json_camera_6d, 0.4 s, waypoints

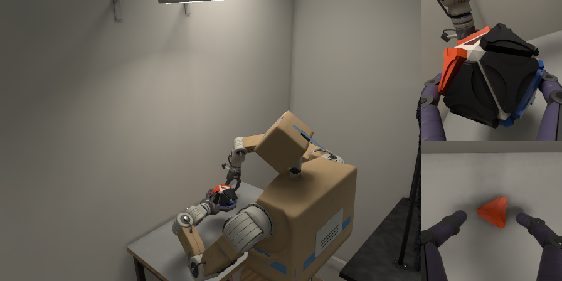R 109 277 1875, -12 85 51, 74 -27 62, 66, tips 0 -42 146, 0 41 146. L 55 276 1620, 53 -17 83, 77 49 -40, 115, tips 0 65 148, 0 -67 148. Base. Camera 1020, -5 -92 -38
{"right": {"position": [0.109, 0.277, 1.875], "rotation": [-0.666, -0.456, 0.591, 0.736, -0.269, 0.622], "gripper": 0.066, "thumb": [0.000, -0.042, 0.146], "index": [0.000, 0.041, 0.146]}, "left": {"position": [0.055, 0.276, 1.620], "rotation": [0.343, -0.853, -0.394, 0.772, 0.495, -0.398], "gripper": 0.115, "thumb": [0.000, 0.065, 0.148], "index": [0.000, -0.067, 0.148]}, "base": [0.000, 0.000, 0.000]}

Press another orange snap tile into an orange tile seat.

{"right": {"position": [0.110, 0.282, 1.877], "rotation": [-0.660, -0.463, 0.592, 0.741, -0.271, 0.614], "gripper": 0.066, "thumb": [0.000, -0.042, 0.146], "index": [0.000, 0.041, 0.146]}, "left": {"position": [0.055, 0.275, 1.619], "rotation": [0.342, -0.857, -0.386, 0.773, 0.490, -0.403], "gripper": 0.100, "thumb": [0.000, 0.033, 0.151], "index": [0.000, -0.024, 0.151]}, "base": [0.000, 0.000, 0.000]}
